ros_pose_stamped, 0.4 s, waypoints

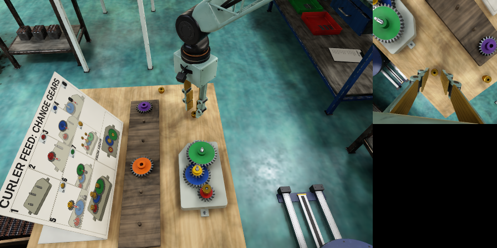R 744 -617 48, -1 0 -100, 66 -75 -1, 42. Base. Camera 808 -12 719, -3 -62 -78, -100 6 -1
pose: {position: {x: 0.7440, y: -0.6174, z: 0.0484}, orientation: {x: -0.935, y: -0.354, z: 0.003, w: 0.003}}
gripper: {position: 0.0423}
base: {forward: 0.0000, left: 0.0000, turn_left: 0.000}

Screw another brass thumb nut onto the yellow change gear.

pose: {position: {x: 0.7438, y: -0.6173, z: 0.0317}, orientation: {x: -0.903, y: -0.431, z: 0.002, w: 0.000}}
